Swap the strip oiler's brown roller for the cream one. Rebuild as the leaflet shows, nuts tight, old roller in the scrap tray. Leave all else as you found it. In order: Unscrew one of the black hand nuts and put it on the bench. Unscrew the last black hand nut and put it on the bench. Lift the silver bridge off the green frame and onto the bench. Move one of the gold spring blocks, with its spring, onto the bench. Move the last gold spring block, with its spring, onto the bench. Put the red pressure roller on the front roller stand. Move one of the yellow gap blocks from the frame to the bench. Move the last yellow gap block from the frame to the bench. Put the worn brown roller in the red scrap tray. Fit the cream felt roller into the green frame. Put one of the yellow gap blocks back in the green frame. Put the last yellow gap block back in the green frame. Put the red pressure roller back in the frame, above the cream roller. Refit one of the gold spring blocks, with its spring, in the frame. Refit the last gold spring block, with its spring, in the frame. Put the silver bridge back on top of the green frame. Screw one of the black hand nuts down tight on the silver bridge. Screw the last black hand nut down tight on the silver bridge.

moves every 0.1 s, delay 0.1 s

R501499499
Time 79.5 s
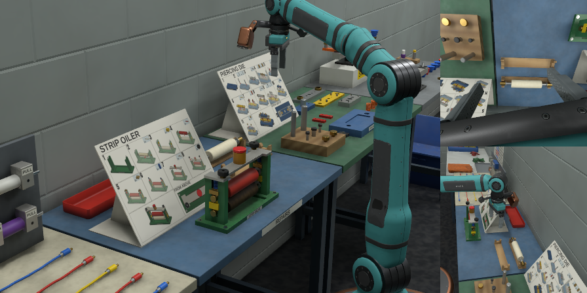C520 R551645834500600500470500405110

B503503500
B509511500
B518522500
B526532500
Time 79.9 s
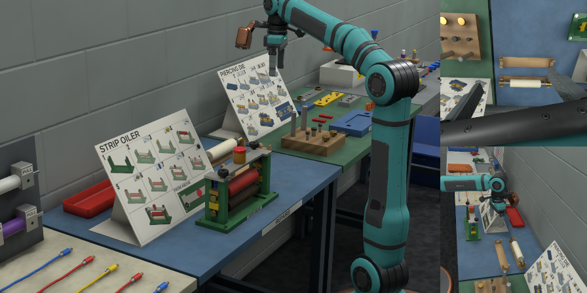C520 R546645831500600500470500405110

B533540500
B537544499
B538546499
B537545500
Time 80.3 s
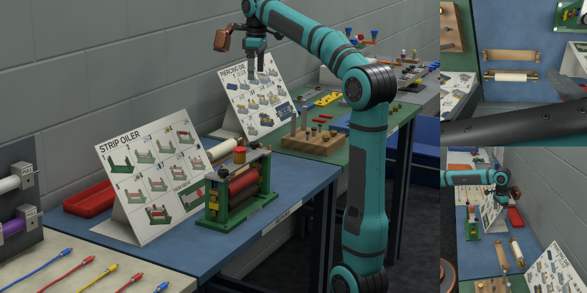C520 R526645818500600500470500405110

B534541500
B529535500
B522526500
B513515500
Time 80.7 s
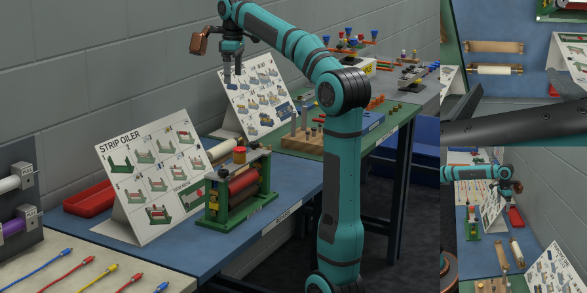C520 R509645806500600500470500405110

hold
R502499500
hold
hold
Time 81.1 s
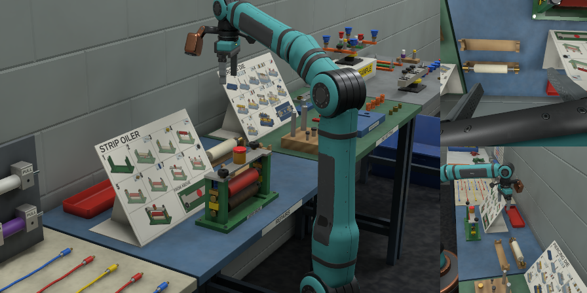C520 R508645806500600500470500405110

R502501492500501500460
R506504483500503500500
R512508468500506500500
R516512456501509500500
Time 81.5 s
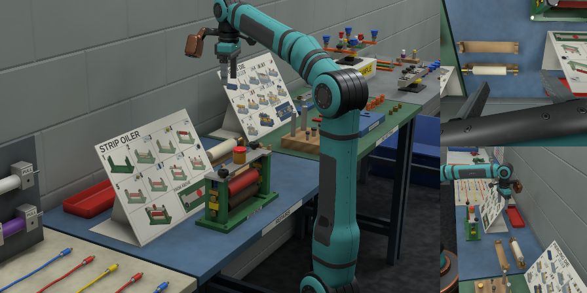C520 R509647801500600500466500406070

R519516447501510500500
R520517444500511500500
R520518443500511501500
R520518443500511501500
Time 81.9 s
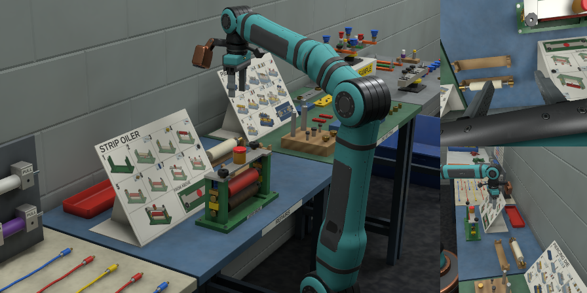C520 R516653782500600500454500411070

R521518443500511500500
R520518444500511500500
R520517445500511500500
R519516448500510500500
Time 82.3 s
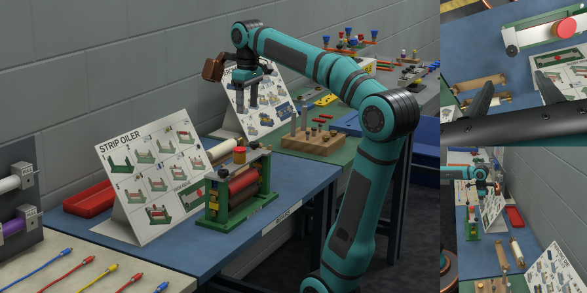C520 R523660762500600501442501419070

R516513459499508500500
R511509472499505500500
R506504486499503500500
R503501494
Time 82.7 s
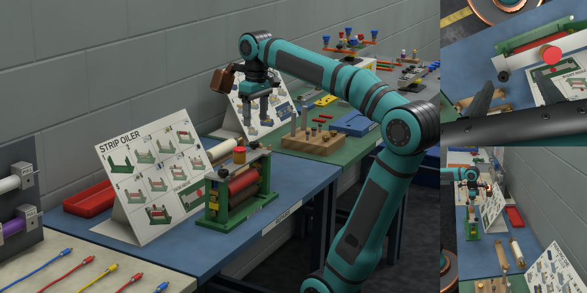C520 R528664750500600500436501423070

hold
hold
R500499500
R500499500500501501476
R500500501500504501500
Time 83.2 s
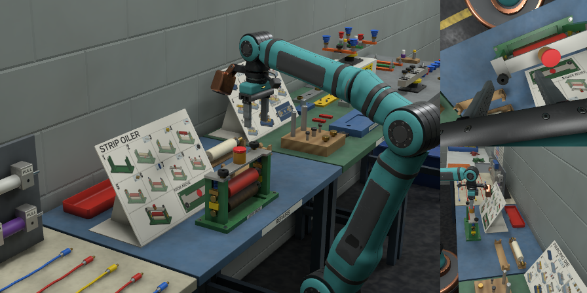C520 R528664749500600500435500424070

R501502502500510500500
R501505505500519500500
R501507507500528500500
R500508508500534500500
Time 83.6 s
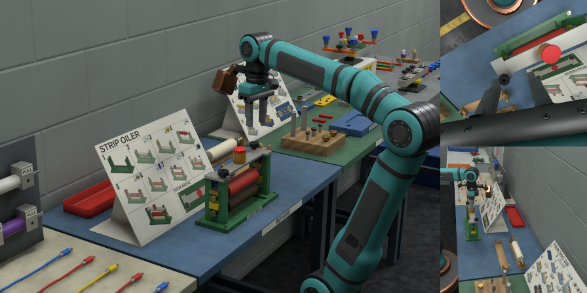C520 R528666751500600500424500435046

R500508508500536500500
R500508509500536500500
R501508509501536500500
R501509509501536500500
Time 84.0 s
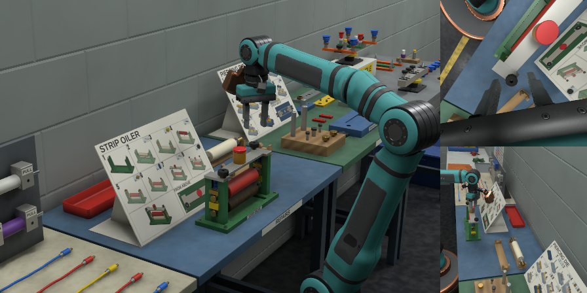C520 R528669754500600500403500475046

R501509508500536500500
R500509508500536500500
R500509509500536500500
R501509509500537500500
